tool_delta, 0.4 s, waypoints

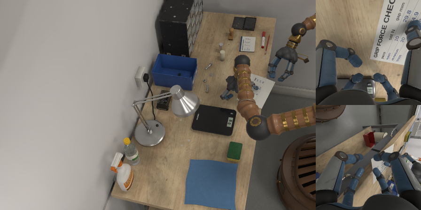R 472 1702 1365, -44 67 -60, -85 -53 4, 50, tips 0 -35 179, 34 0 179, 0 35 179, -34 0 178. L 223 1697 1235, -7 100 -3, 91 7 42, 150, tips 0 135 166, 34 0 132, 0 -35 132, -34 0 132. Camera 1710, -10 81 58, 99 13 0

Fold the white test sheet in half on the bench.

R500500500500500500501i500500500m500500500r500500500 L493504483502500503498t500498502i500500500m500500500r500500500
